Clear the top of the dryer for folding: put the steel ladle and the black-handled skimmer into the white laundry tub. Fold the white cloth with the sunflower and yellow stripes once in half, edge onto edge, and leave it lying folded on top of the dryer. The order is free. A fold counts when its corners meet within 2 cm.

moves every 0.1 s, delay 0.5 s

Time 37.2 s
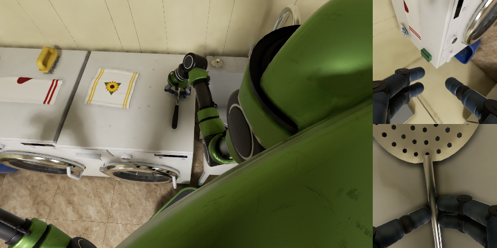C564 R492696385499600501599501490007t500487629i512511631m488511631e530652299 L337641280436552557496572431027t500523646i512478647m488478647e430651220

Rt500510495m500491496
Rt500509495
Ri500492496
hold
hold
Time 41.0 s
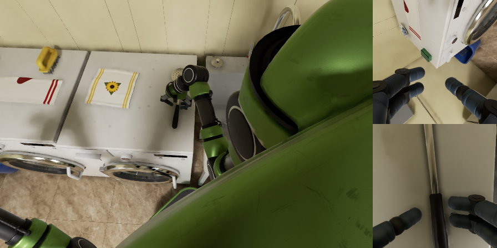C564 R491691364497600501599503489030t500476629i512523631m488524630e533655282 L337641280436552557496572431027t500523646i512478647m488478647e430651220

R501505499
hold
Rt500499501i500501501m500500501
hold
hold
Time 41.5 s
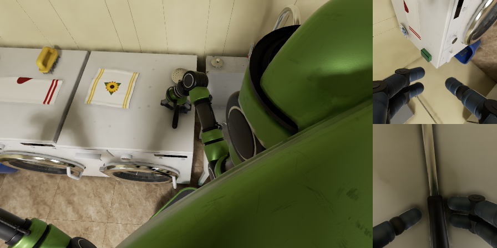C564 R490696363496600501599504489030t500476629i512523630m488524630e534655279 L337641280436552557496572431027t500523646i512478647m488478647e430651220

Rt500504501i500496501m500496501
hold
Rm500496501
Rt500505500i500495500m500495500
Rt500505500i500495500
Rm500495500
Rt500504501i500496501m500496501
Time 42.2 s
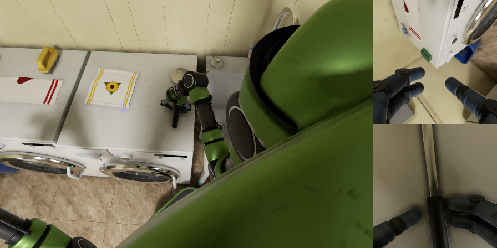C564 R490696364496600501599504489030t500476629i512523630m488523630e534655280 L337641280436552557496572431027t500523646i512478647m488478647e429651220

Rt500500501i500500501m500500501
Rt500507497i500495498m500496498
Rt500513492i500491495m500491495
Rt500517489i500488493m500488493
Rt500515490
